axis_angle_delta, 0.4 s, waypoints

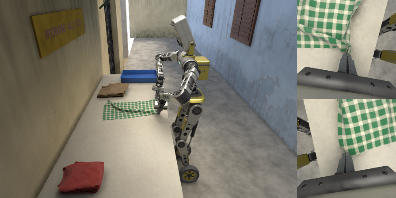R 296 -119 33, 20 27 -94, 98 1 21, 1. L 298 163 33, 13 -34 -93, -99 -1 -14, 3. Base. Camera 437 1657 923, -3 -89 -45, -100 4 -1

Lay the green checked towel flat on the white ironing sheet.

right position: -1.0 -0.3 -0.8; rotation: -0.55 0.83 -0.07 1.3; gripper: 0.0
left position: 0.0 0.0 0.0; rotation: 0.40 -0.92 -0.03 0.6; gripper: 0.0
